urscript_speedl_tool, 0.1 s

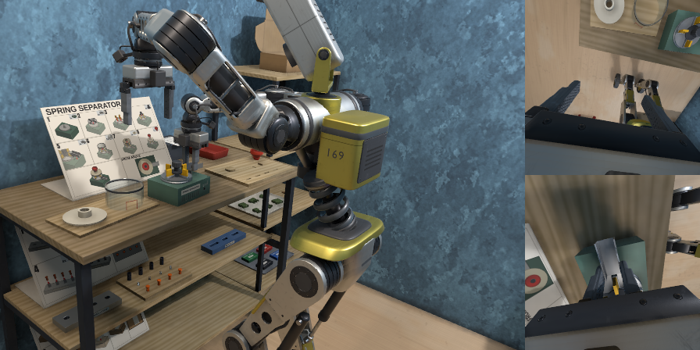R -206 481 1423, 0 100 0, 85 0 -52, 28. L -257 241 1061, 0 100 0, 62 0 79, 110. Base. Camera 573, 3 33 94, 100 -8 0

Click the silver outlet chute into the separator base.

speedl(in_tool([0.003, -0.006, 0.022, 0.00, 0.00, 0.00]), a=5) # right
rq_move(255) # right
speedl(in_tool([0.000, 0.000, 0.000, 0.00, 0.00, 0.00]), a=5) # left
rq_move(0) # left
set_base([0.000, 0.000, 0.00])
